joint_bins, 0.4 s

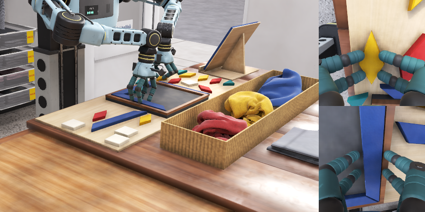R joints 73 28 -92 99 -109 91 -18, 433 -96 44, 0 -16 -99, 1 -99 16, 39, tips 19 -27 131, 19 27 131, -19 27 131, -19 -28 131. L joints 40 78 -77 138 -124 74 67, 281 251 10, 0 0 -100, 100 6 0, 19, tips 19 17 109, 19 -18 109, -19 -17 109, -19 17 109. Torso joints 675. Base. Camera 1428 -1368 594, -55 77 -34, 80 60 5

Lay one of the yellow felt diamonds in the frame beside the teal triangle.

135 135 135 137 135 137 139 90 128 128 128 128 128 128 128 128 129 128 128 128 137 127 137 136 142 142 138 8 128 126 127 128 130 127 128 130 127 128 126 127 128 128 128 128
